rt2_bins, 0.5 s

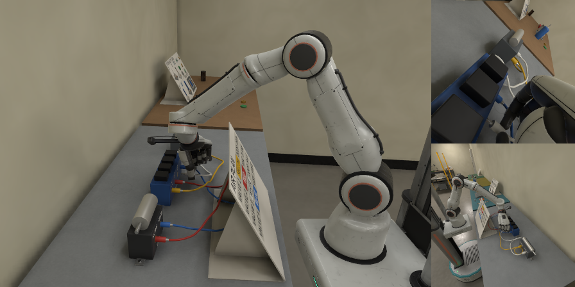R 496 -376 895, -14 1 -99, -10 -99 0, 0, tips 24 52 154, 26 79 156, 9 64 89, -14 61 79, -32 59 72. Base. Camera 479 699 1509, -5 -91 -41, -100 4 3

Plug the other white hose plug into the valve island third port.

0 133 128 128 128 128 128 255 127 123 130 127 131 130 128 128 128 128 128 128 128 128 128 128 128 128
